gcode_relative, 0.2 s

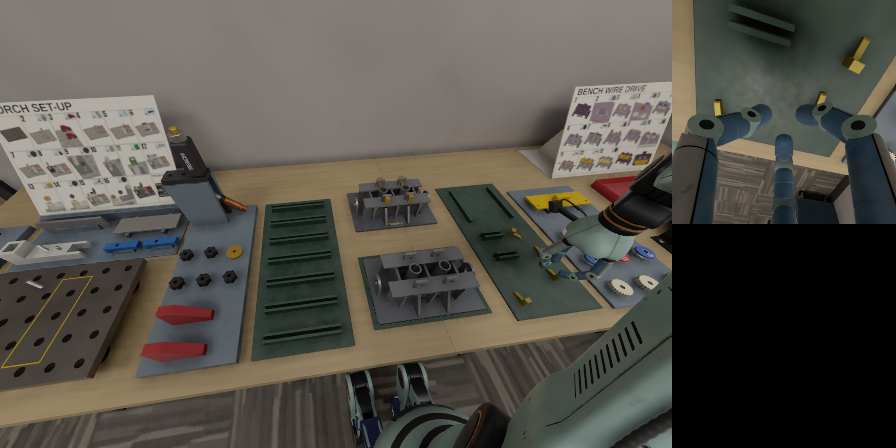R 250 -350 69, 0 0 -100, -24 -97 0, 26, tips 0 -21 147, 18 10 146, -18 10 146. Base. Camera 60 199 536, 64 -9 -77, -14 -99 0

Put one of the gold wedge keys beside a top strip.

G91 G1 X-6.9 Y-21.8 Z-8.6 A-0.2 B0.0 C-7.3 S26.0
